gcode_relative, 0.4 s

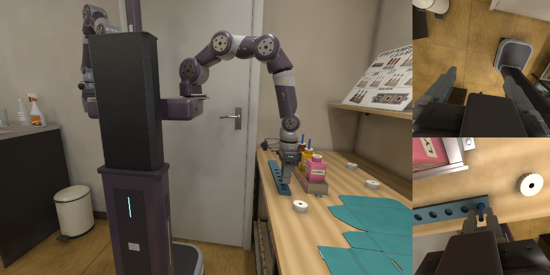R -27 -570 62, 0 0 -100, -100 0 0, 22. L 197 442 299, 0 0 -100, 0 -100 0, 94. Base. Camera -763 -400 394, 95 19 -23, 19 -98 -1

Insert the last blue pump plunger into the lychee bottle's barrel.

T1 G91 G1 X-0.5 Y0.0 Z0.7 A0.0 B0.0 C0.0 S0.0
